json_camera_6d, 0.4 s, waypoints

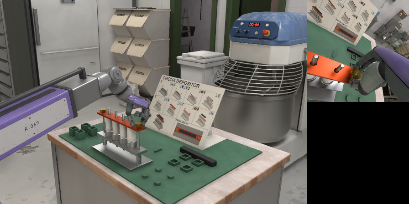R -60 82 1255, -1 96 29, 91 -12 41, 23, tips 16 29 122, 24 67 122, 6 66 123, -9 29 71, -16 31 61. Base. Camera 1550, 0 -95 -30
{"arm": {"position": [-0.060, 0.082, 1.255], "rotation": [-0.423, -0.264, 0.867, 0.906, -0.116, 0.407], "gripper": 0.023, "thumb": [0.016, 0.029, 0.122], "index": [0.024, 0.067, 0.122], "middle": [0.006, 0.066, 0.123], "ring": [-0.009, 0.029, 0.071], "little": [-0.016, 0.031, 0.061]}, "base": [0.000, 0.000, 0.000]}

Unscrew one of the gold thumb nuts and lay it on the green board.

{"arm": {"position": [-0.059, 0.082, 1.255], "rotation": [-0.980, -0.065, 0.190, 0.200, -0.286, 0.937], "gripper": 0.008, "thumb": [0.014, 0.040, 0.119], "index": [0.023, 0.063, 0.122], "middle": [0.006, 0.058, 0.120], "ring": [-0.009, 0.029, 0.065], "little": [-0.016, 0.031, 0.058]}, "base": [0.000, 0.000, 0.000]}
